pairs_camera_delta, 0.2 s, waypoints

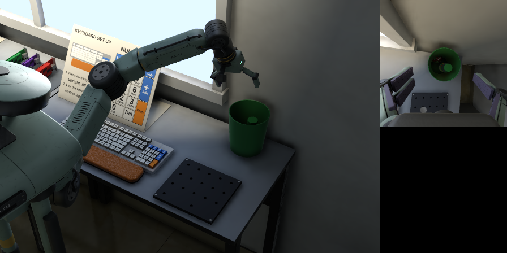R 162 -141 1823, 34 53 78, 88 13 -47, 120. Base. Camera 2169, 1 -76 -65

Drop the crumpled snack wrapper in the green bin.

done
